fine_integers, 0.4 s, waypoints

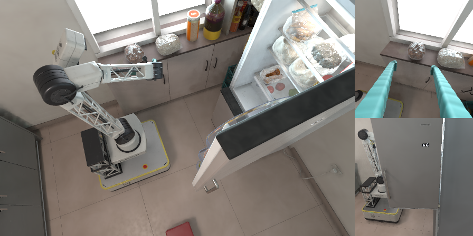R 362 374 955, -8 69 -72, 99 13 1, 168. Camera 269 -629 2206, 14 38 -92, 94 -35 -1
36157,37390,95543,-16345,-18697,-6761,16789

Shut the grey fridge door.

36330,27255,92587,-16461,-19644,-5873,16789
